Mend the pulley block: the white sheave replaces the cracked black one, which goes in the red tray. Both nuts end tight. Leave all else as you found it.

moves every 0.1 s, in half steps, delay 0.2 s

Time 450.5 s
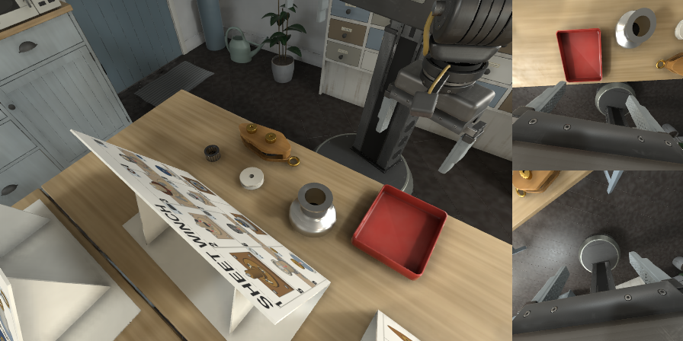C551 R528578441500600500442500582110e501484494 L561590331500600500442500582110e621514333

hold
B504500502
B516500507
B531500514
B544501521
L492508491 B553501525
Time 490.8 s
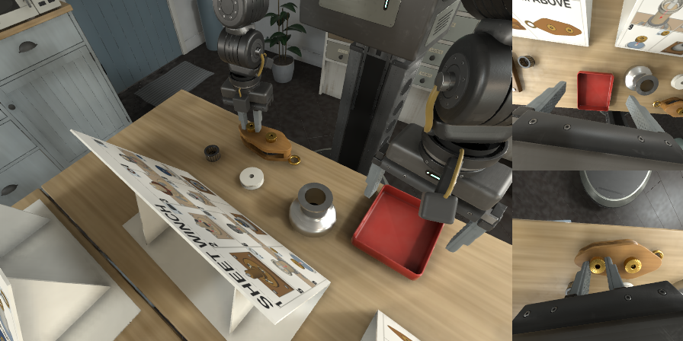C551 R490623386500600500596499473027e464514427 L549590299500600500432500573110e608514308

R500500500500384500500e500502500
R500500500500384500500e498504500
R498502500500386500500
R498502500500382500500e498502500
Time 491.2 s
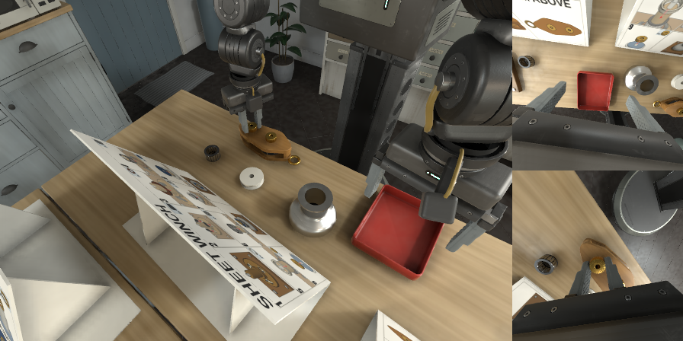C551 R490623386500600500585500553027e465513426 L549590299500600500432500573110e608514308

R498502500500384500500
R498502498500386500500e496504501
R498502498500384500500e496504501
R498502498500382500500
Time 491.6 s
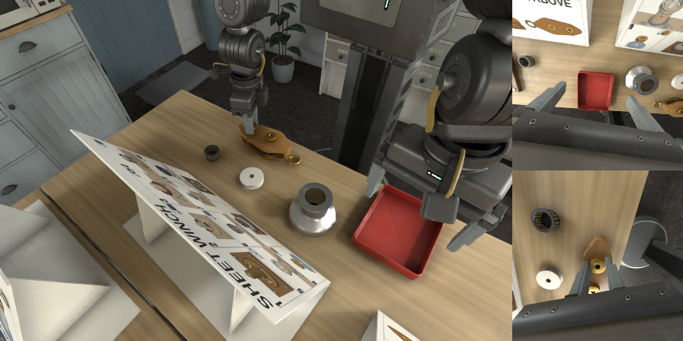C551 R490623386500600500508500600027e465513426 L549590299500600500432500573110e608514308

R498502498500390500500
R500502498500430500500
R500502500500474500500
hold
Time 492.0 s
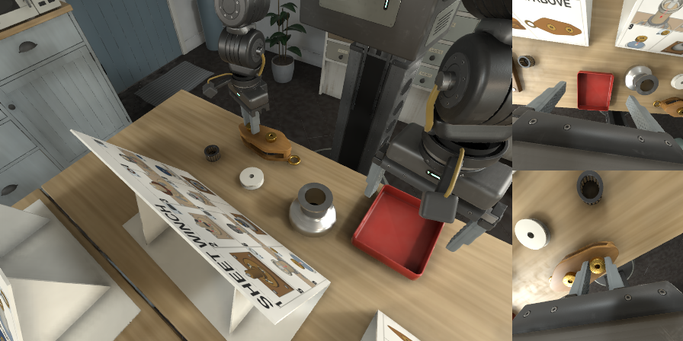C551 R490623386500600500440500580027e466512426 L549590299500600500432500573110e608514308

hold
hold
R500500498500500500515
R500498498
hold
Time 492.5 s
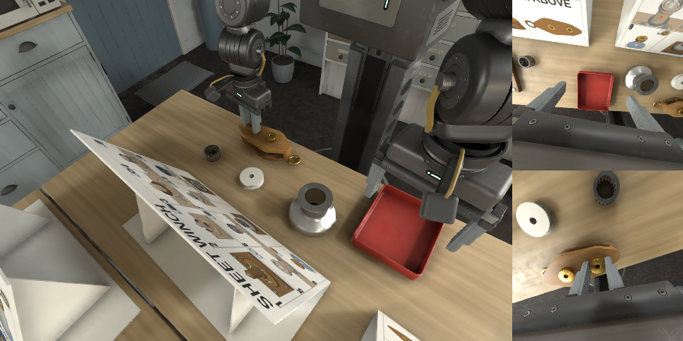C551 R490623386500600500431500572027e467511426 L549590299500600500432500573110e608514308

R500498500500508500500
R500500502500548500500
R500500502500590500500
R500500502500612500500
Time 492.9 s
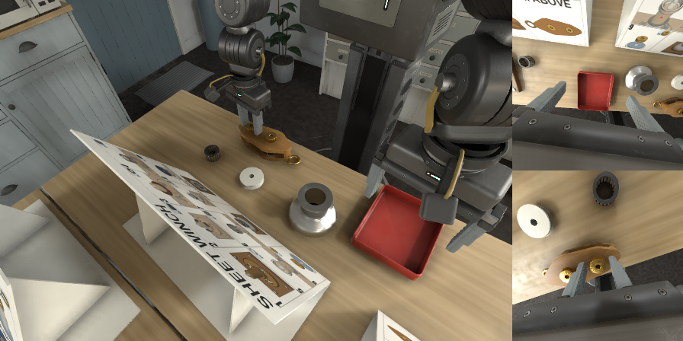C551 R490623386500600500441500580042e466512426 L549590299500600500432500573110e608514308

R498502500500616500500e485518505
R498502500500616500500
R500500500500618500500
R500498500500616500500
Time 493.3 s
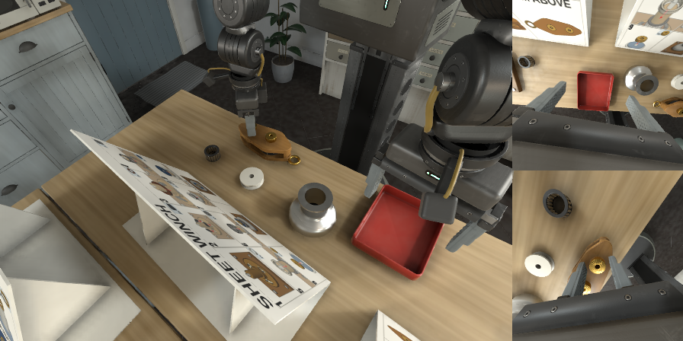C551 R490623386500600501508499600042e463515427 L549590299500600500432500573110e608514308

R500500500500616500500
R500500500500614502500e490516502
R500500500500616502500
R502500500500616500500
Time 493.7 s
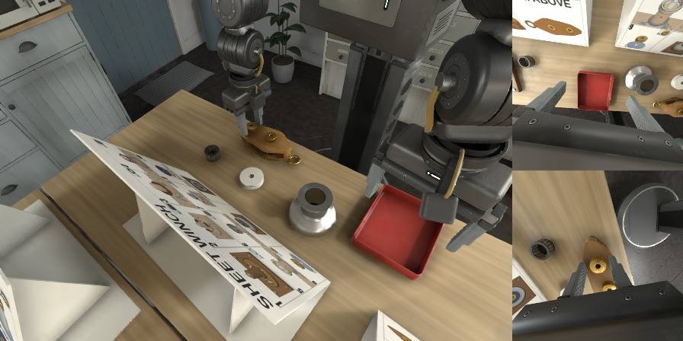C551 R490623386501600500579499561042e460520428 L549590299500600500432500573110e608514308

R502500502500616500500
R500500502500618500500e490518504
R498498500500618500500
R500498500500616500500
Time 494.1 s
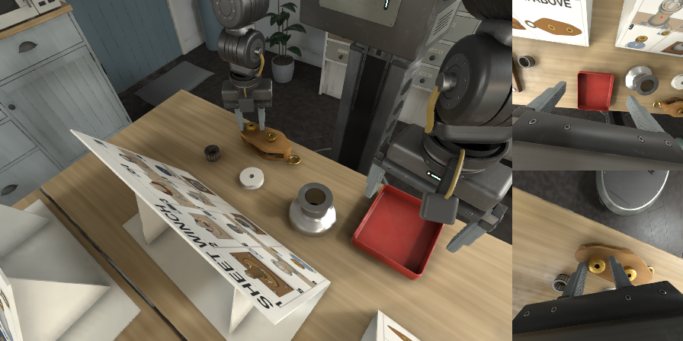C551 R490623386500600500599500483042e457524429 L549590299500600500432500573110e608514308

R500500500500614500500
R500502500500616502500e496516499
R500502500500616500500
R502500500500616500500e504496497
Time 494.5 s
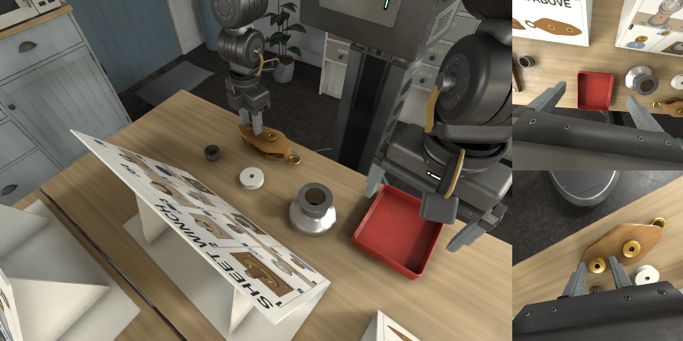C551 R490623386500600500545500411042e455529429 L549590299500600500432500573110e608514308

R500500502500616500500
R500498502500616500500e500502500
R500500500500616500500e502494500
R500500500502616500500e504492497
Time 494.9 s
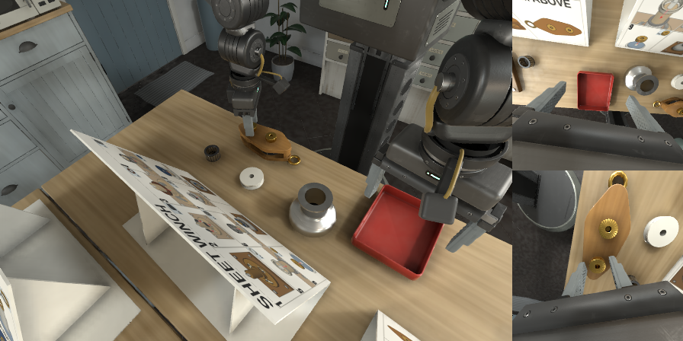C551 R490623386500600499464499407042e455530430 L549590299500600500432500573110e608514308

R500500500500616500500
R500500500500618500500e496502503
R500500500500616500500e502494500
R500498500500616500500
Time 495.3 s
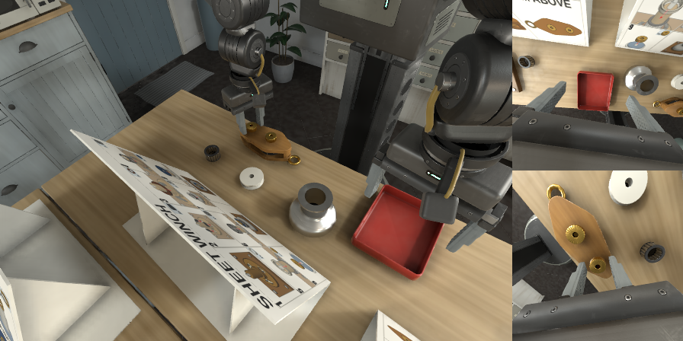C551 R490623386500600500407500464042e455530429 L549590299500600500432500573110e608514308

R500500500500608500500
R498500500500570500500
R498500500500528500500e498498502
hold
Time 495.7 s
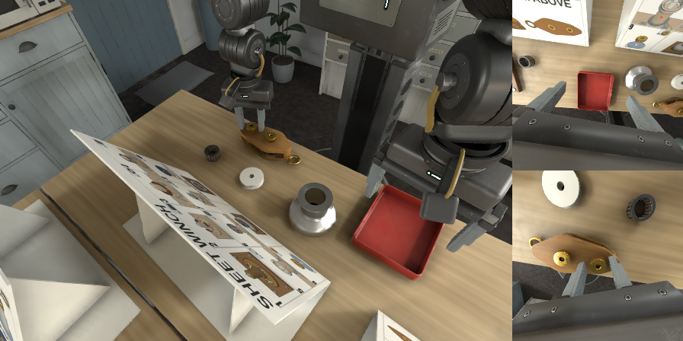C551 R490623386500600500405500530042e455531429 L549590299500600500432500573110e608514308

R502500502500500500460
R502500502500500500460
R500500500500500500460
R498500500500500500467
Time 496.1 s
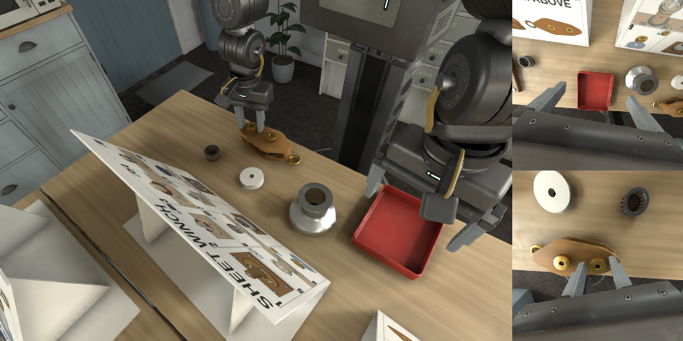C551 R490623386500600500407500536033e455531429 L549590299500600500432500573110e608514308

R500500500
hold
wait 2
R500500500500454500500
R500500500500406500500
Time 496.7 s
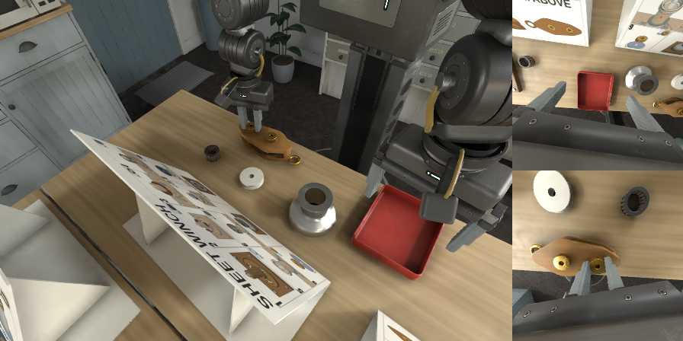C551 R490623386500600500407500536026e455531429 L549590299500600500432500573110e608514308

R500500500500384500500e506480499
R500502500500384500500
R500502500500384500500
R500502500500384500500e512478496
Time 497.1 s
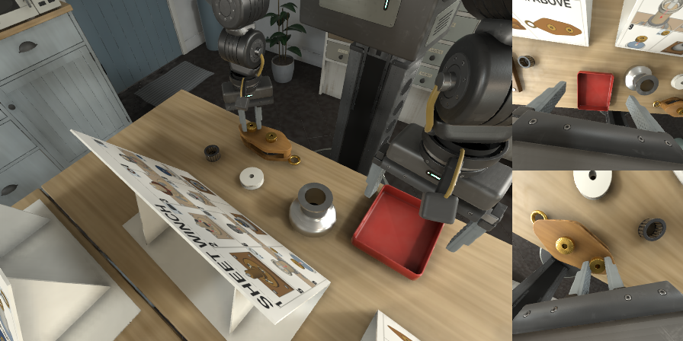C551 R490623386500600500407500464026e456528429 L549590299500600500432500573110e608514308

R500502500500384500500
R500502500500382500500
R500502500500384500500e512480496
R500502500500384500500
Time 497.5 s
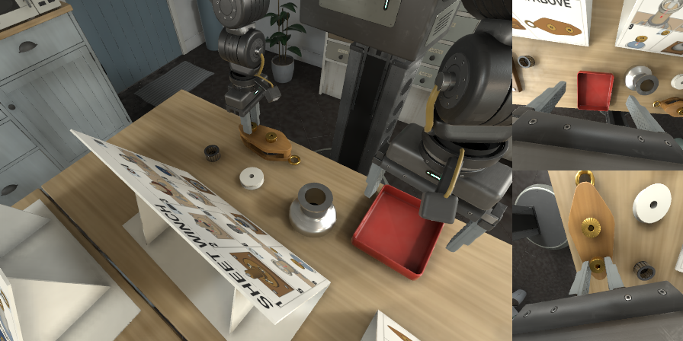C551 R490623386500600500464500407026e458523429 L549590299500600500432500573110e608514308

R500502500500384500500
R500502500500384500500e515480493
R500502500500384500500
R500502500500382500500
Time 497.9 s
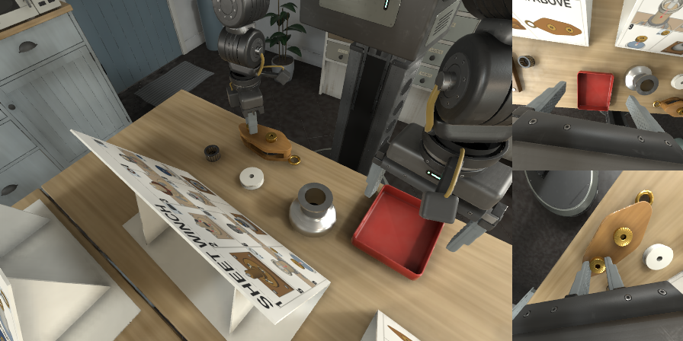C551 R490623386500600500544500410026e460519428 L549590299500600500432500573110e608514308

R500502500500382500500e517480495
R500502500500384500500
R500502500500386500500
R500502500500384500500
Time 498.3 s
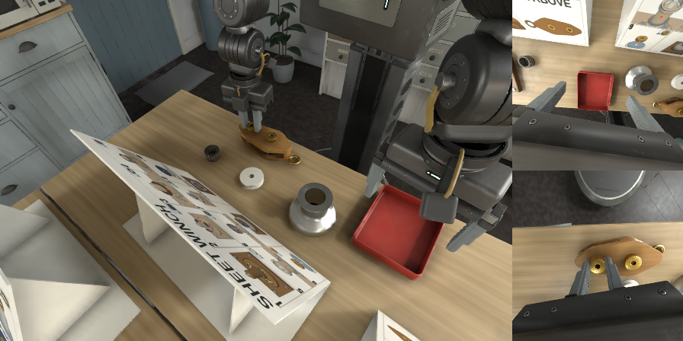C551 R490623386500600500596500473026e464514427 L549590299500600500432500573110e608514308

R500502500500382500500e504496497
R500502500500382500500
R500502500500386500500e500504498
R500502500500384500500
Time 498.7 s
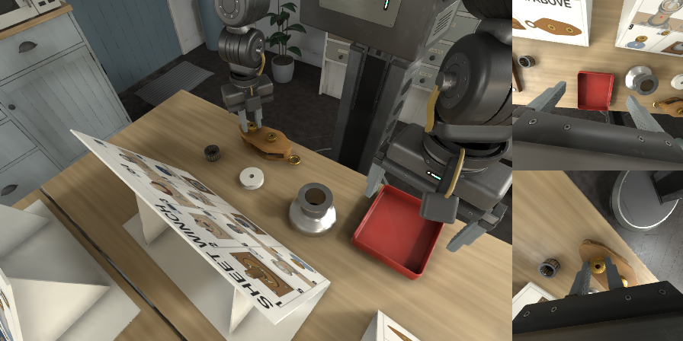C551 R490623386500600500585500553026e465513426 L549590299500600500432500573110e608514308

R500502500500384500500e500500500
R500502500500384500500e494506501
R500502500500384500500
R500502500500382500500
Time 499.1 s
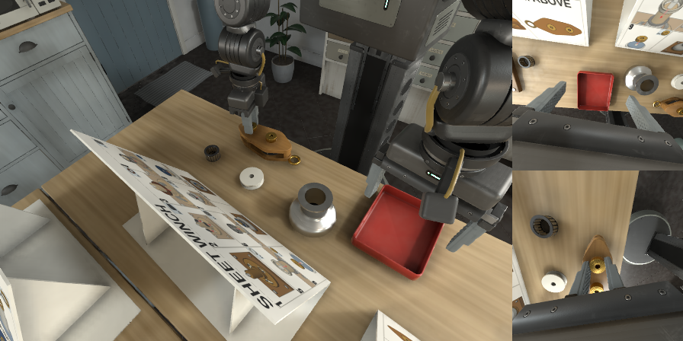C551 R490623386500600500519500598026e465513426 L549590299500600500432500573110e608514308

R500502500500382500500
R500502500500392500500
R500502500500430500500
R500502500500472500500
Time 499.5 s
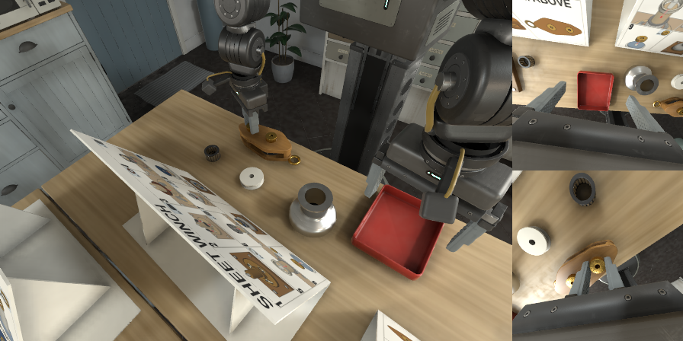C551 R490623386500600500441500581026e468510426 L549590299500600500432500573110e608514308

hold
hold
R500496500500500500500
R500488502
R500476500
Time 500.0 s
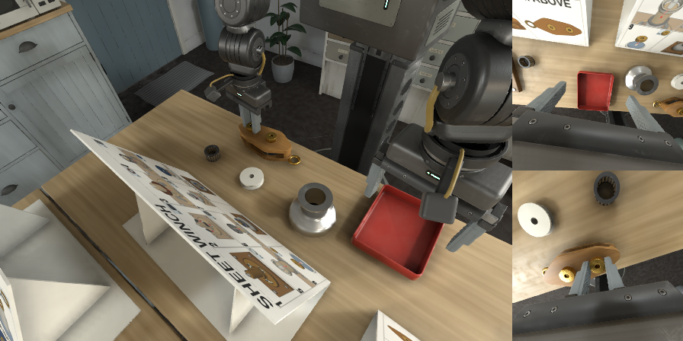C551 R490623386500600500431500573026e468510425 L549590299500600500432500573110e608514308

R498470500
R500478500
hold
hold
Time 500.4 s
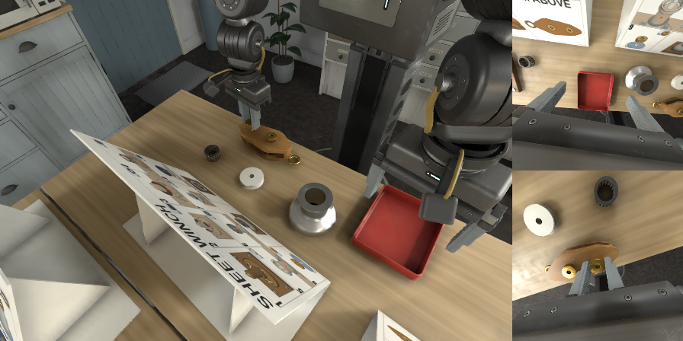C551 R490619386500600500431500573026e469507427 L549590299500600500432500573110e608514308

hold
R493500505500516500500
R487500510500532500500
R484500515500540500500e486502512
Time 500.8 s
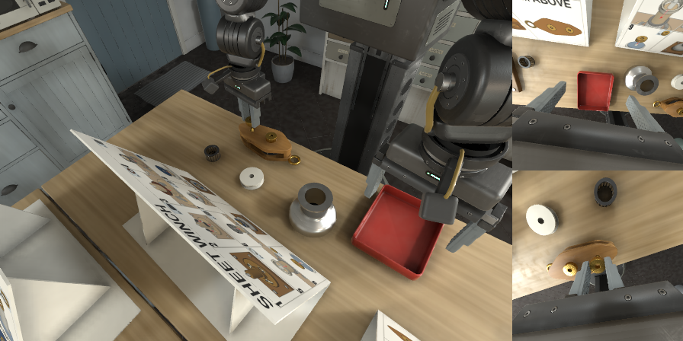C551 R490618386500600500431500573026e469506427 L549590299500600500432500573110e608514308

R482502515500540500500e486502512
R482502513500540500500e482504515
R484502513500540500500
R486502512500542500500e470520517
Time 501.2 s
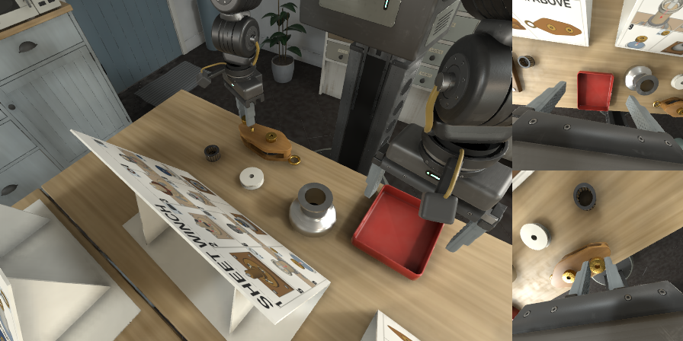C551 R487618388500600500455500589026e465507431 L549590299500600500432500573110e608514308

R486500511500540500500e466524518
R484500511500540500500e474518516
R486500512500540500500
R488502512500540500500
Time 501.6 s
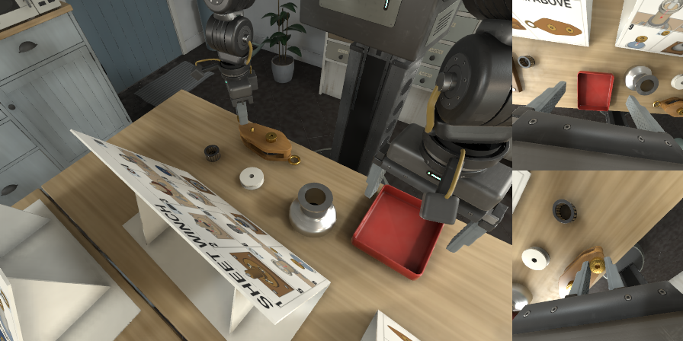C551 R484619391500600500483500598026e459511434 L549590299500600500432500573110e608514308

R486500511500540500500
R484502511500540500500
R484502513500540500500
R484502513500540500500
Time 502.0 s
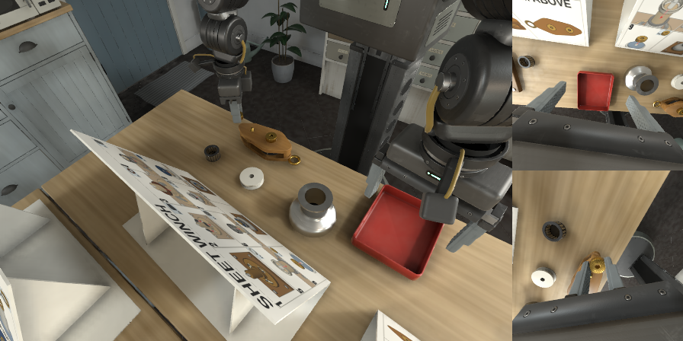C551 R480619393500600500512500599026e456512437 L549590299500600500432500573110e608514308

R484500513500540500500
R484500513500540500500
R486502514500540500500
R488506512500540500500e491504510
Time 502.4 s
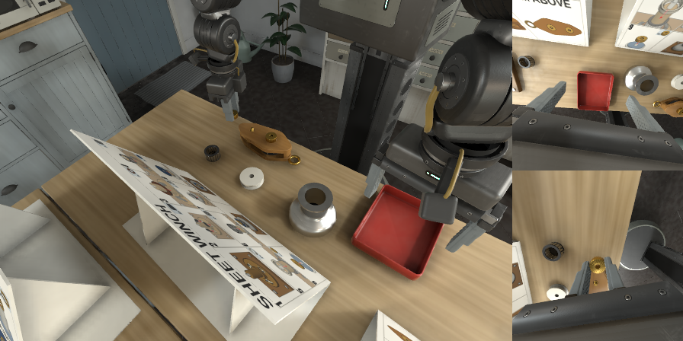C551 R477619396500600500540500592026e452514441 L549590299500600500432500573110e608514308

R489512508500540500500
R489514506500540500500
R491514506500540500500
R491512506500540500500
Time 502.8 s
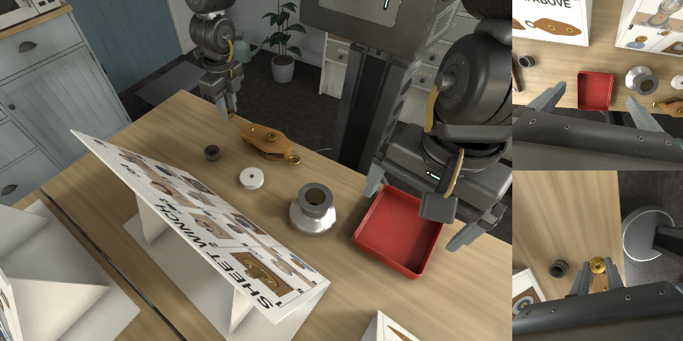C551 R474621398500600500565500576026e450516442 L549590299500600500432500573110e608514308

R491512508500540500500
R489514508500540502500
R489514508500540502500
R491512506500540500500
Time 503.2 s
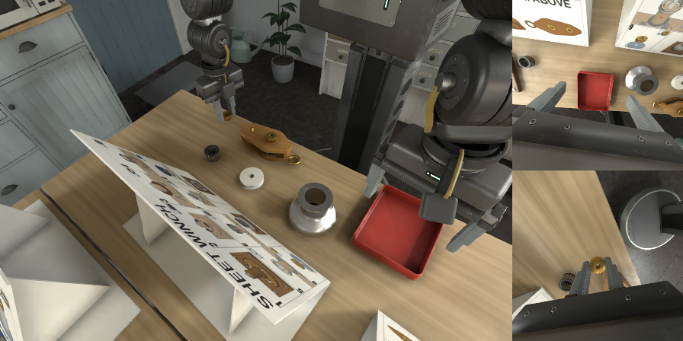C551 R472624399501600500584499554026e448519444 L549590299500600500432500573110e608514308

R493514505500540500500
R494516503500540500500
R496518503500540500500e496516499
R498516500500540500500e496514499
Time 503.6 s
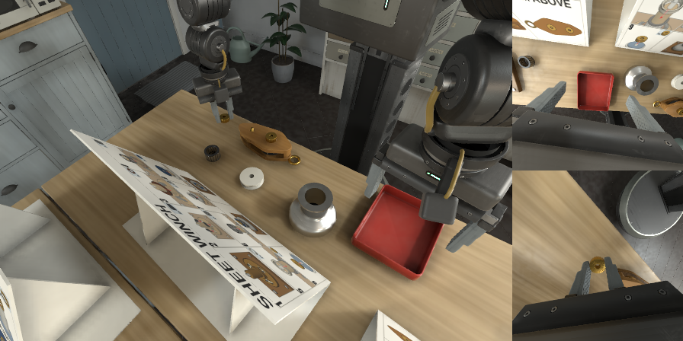C551 R471627400500600500596500528026e446523445 L549590299500600500432500573110e608514308

R498516500500540500500e496516499
R498518500498540500500e494520501
R498518502498536500500e498516498
R500514502500522500500e498514498
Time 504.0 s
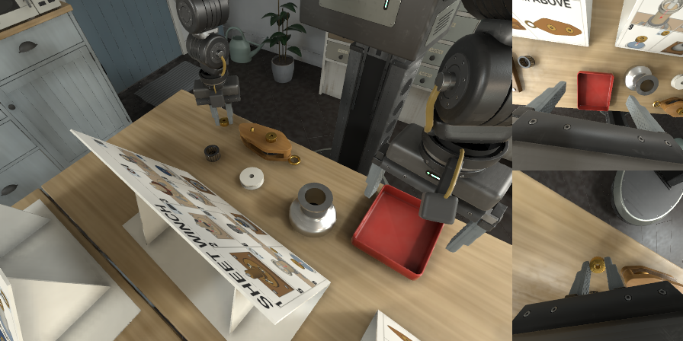C551 R470631400500600500600500499026e445527444 L549590299500600500432500573110e608514308

R500510500
R500510500500502500500
R500508500
hold
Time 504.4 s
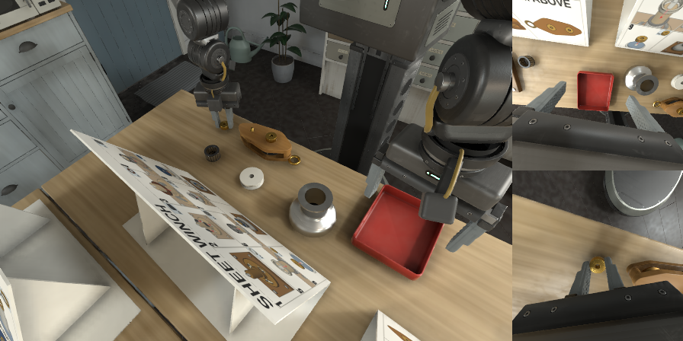C551 R470634400500600500599500485026e444529444 L549590299500600500432500573110e608514308

hold
hold
R500500500500500500516
hold
hold
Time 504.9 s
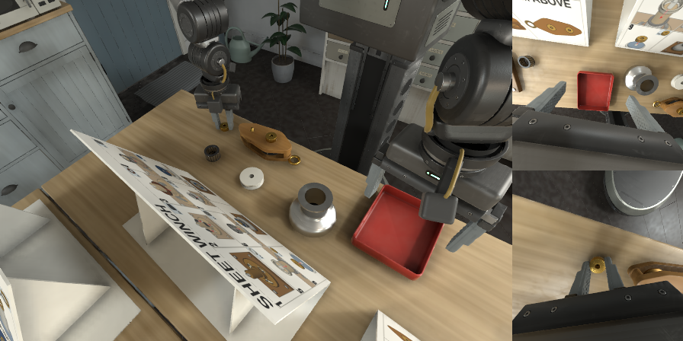C551 R470634400500600500599500485026e444530444 L549590299500600500432500573110e608514308

hold
hold
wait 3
R500490502500516500500
R500480502500534500500
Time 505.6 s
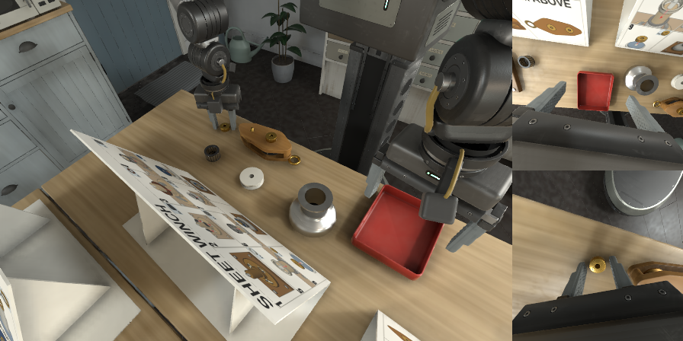C551 R470635400500600500599500485042e444530444 L549590299500600500432500573110e608514308

R500474500500542500500
R500476500500540500500
R500476500500540500500
R502476500500542500500
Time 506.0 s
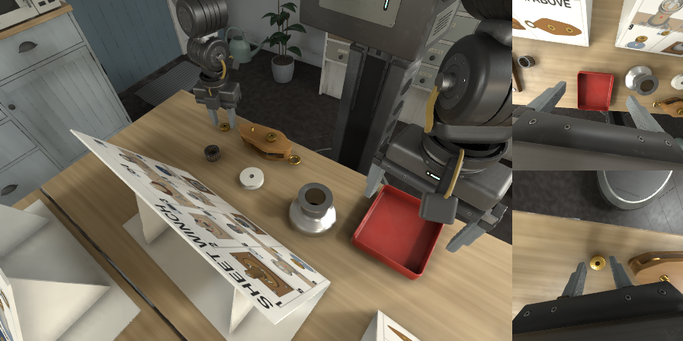C551 R470631401500600500593500463042e444528446 L549590299500600500432500573110e608514308

R506478497500542500500
R509480492500542500500e509484492
R511482492502540500500e509486490
R513480492502540500500
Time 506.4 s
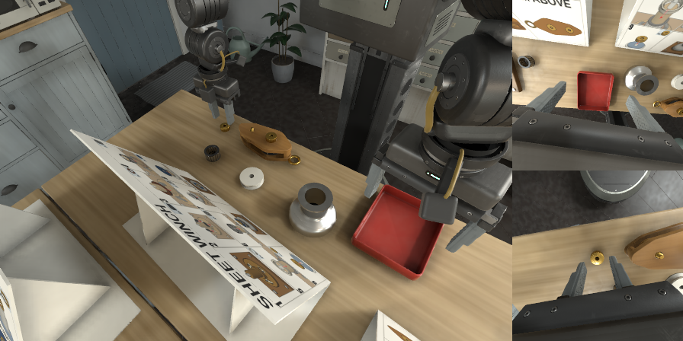C551 R470626400500600499578499437042e444525446 L549590299500600500432500573110e608514308

R513482490500540500500
R511482490500540500500
R511482492500540500500
R513482492500540500500
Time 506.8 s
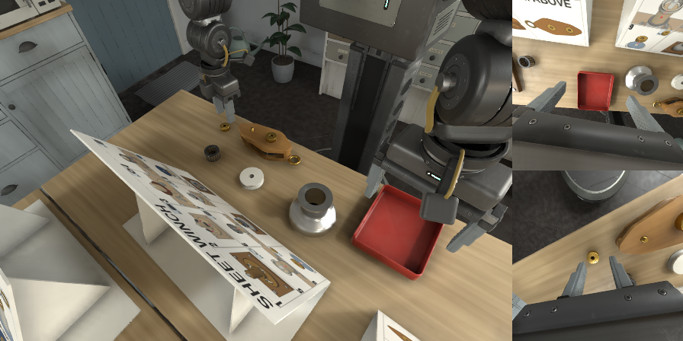C551 R473623398500600500559500420042e445524445 L549590299500600500432500573110e608514308

R513482492500540500500
R513484492500542500500
R514492489500542500500
R518498489500540500500
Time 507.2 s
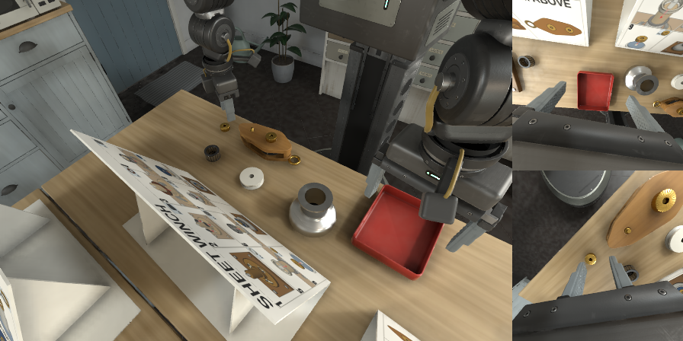C551 R475619397500600500534500406042e446523444 L549590299500600500432500573110e608514308

R520500487500540500500e513498482
R520500485500540500500e515500479
R520500485500542500500
R520500487500540500500
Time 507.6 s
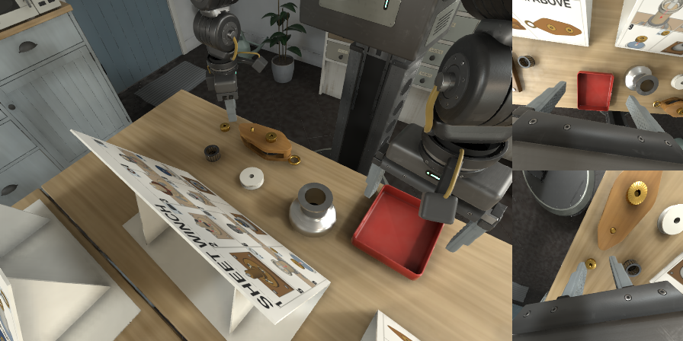C551 R479618394500600500501500400042e449523440 L549590299500600500432500573110e608514308

R520500487500540500500
R520500487500540500500
R518500487500540500500
R520498485500542500500
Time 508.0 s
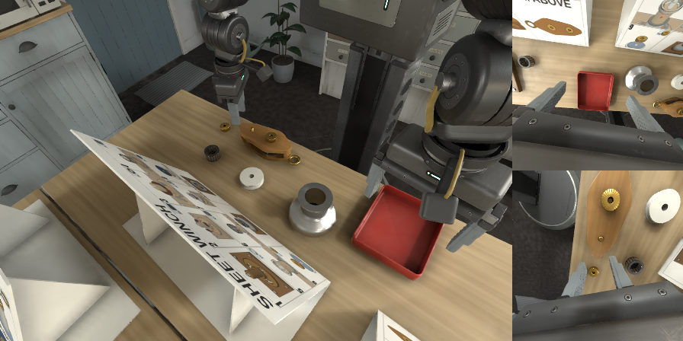C551 R483618391500600500471500404042e451525436 L549590299500600500432500573110e608514308

R520500485500542500500e515496481
R520500487500540500500e519482483
R520500487500540500500e519484483
R520498487500540500500
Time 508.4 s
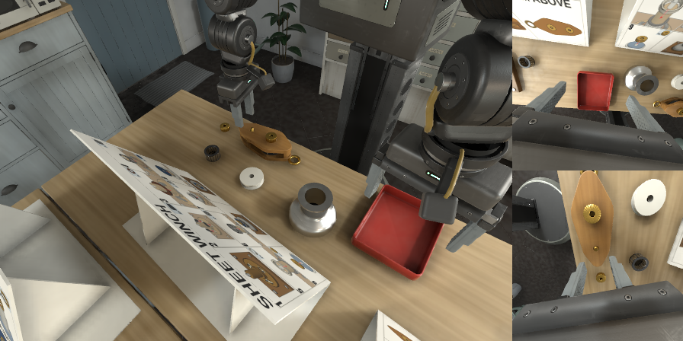C551 R487618388500600500448500415042e453526433 L549590299500600500432500573110e608514308

R520500487500542500500
R520500489500540500500
R520500487500540500500
R518500487500542500500
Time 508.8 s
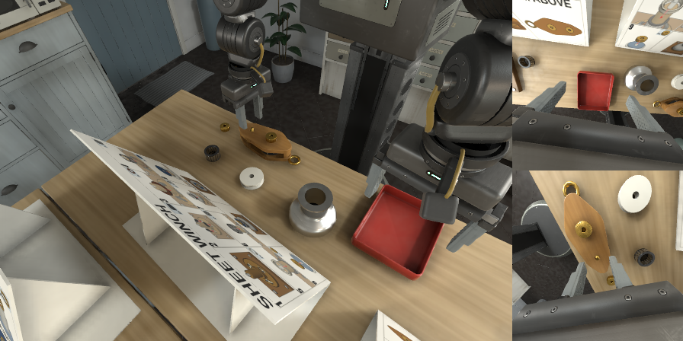C551 R491618385500600500425500434042e457524430 L549590299500600500432500573110e608514308

R520500487500542500500e516498485
R520500487500540500500e522484484
R520498485500540500500e522486484
R520500485500540500500e516498485
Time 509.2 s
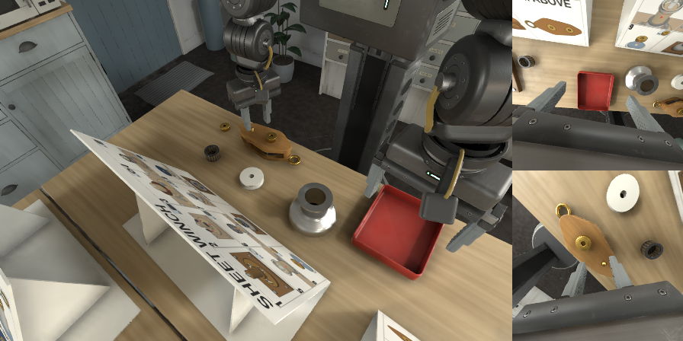C551 R495618382500600500407500462042e461525425 L549590299500600500432500573110e608514308

R516502487500540500500e510508488
R511506490500540500500e505512491
R509508492500542500500e505514491
R507508493500540500500
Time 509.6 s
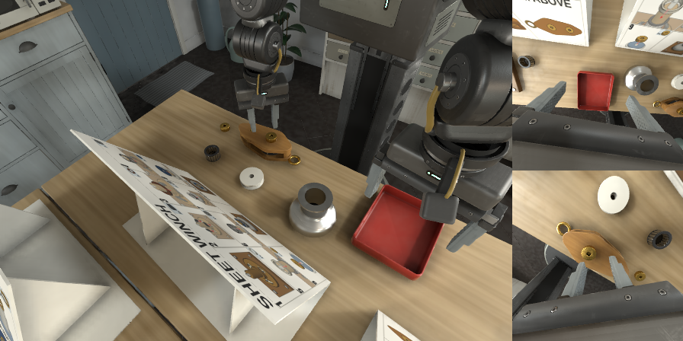C551 R499618379500600500400500491042e464526422 L549590299500600500432500573110e608514308

R509506492500540500500
R511506492498540500500
R511508492498542500500
R509508492500538500500
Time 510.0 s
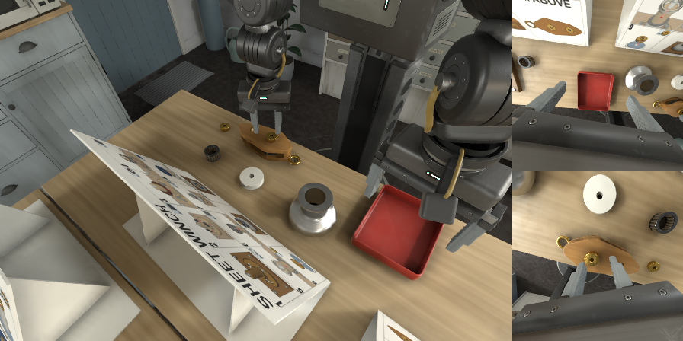C551 R501620377500600500402500520042e465529421 L549590299500600500432500573110e608514308

R505504495500524500500
hold
hold
hold
